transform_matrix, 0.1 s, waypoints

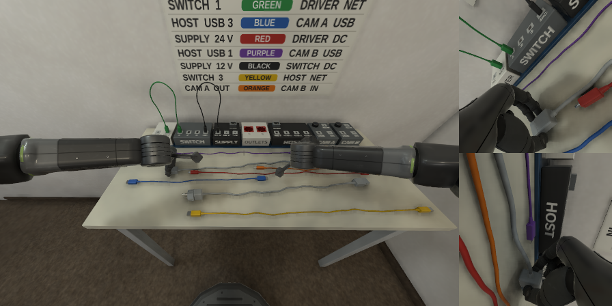R 595 -342 23, 10 -79 -61, 99 13 0, 10, tips 15 28 124, 15 63 126, 6 44 74, -10 40 66, -21 39 59. L 533 227 17, -3 26 -97, -99 -11 0, 24, tips 15 -28 124, 24 -67 125, 6 -66 125, -10 -40 66, -22 -39 60. Base. Head 0 35. Camera 164 0 467, 71 0 -70, 0 -100 0
right matrix: -0.079 0.992 0.100 0.595 0.605 0.127 -0.786 -0.342 -0.792 -0.001 -0.610 0.023; gripper: 0.010; thumb: 0.015 0.028 0.124; index: 0.015 0.063 0.126; middle: 0.006 0.044 0.074; ring: -0.010 0.040 0.066; little: -0.021 0.039 0.059
left matrix: 0.112 -0.993 -0.026 0.533 -0.960 -0.115 0.257 0.227 -0.258 -0.004 -0.966 0.017; gripper: 0.024; thumb: 0.015 -0.028 0.124; index: 0.024 -0.067 0.125; middle: 0.006 -0.066 0.125; ring: -0.010 -0.040 0.066; little: -0.022 -0.039 0.060
base: 0.000 0.000 0.000
head: 0.002 0.611

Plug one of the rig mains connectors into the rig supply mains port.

right matrix: -0.071 0.993 0.095 0.595 0.614 0.118 -0.780 -0.342 -0.786 0.003 -0.618 0.024; gripper: 0.000; thumb: 0.015 0.031 0.124; index: 0.016 0.057 0.124; middle: 0.006 0.043 0.073
left matrix: 0.112 -0.993 -0.026 0.532 -0.960 -0.115 0.257 0.227 -0.258 -0.004 -0.966 0.017; gripper: 0.007; thumb: 0.015 -0.031 0.124; index: 0.024 -0.063 0.125; middle: 0.006 -0.062 0.125; ring: -0.010 -0.041 0.066; little: -0.021 -0.039 0.060
head: 0.002 0.603
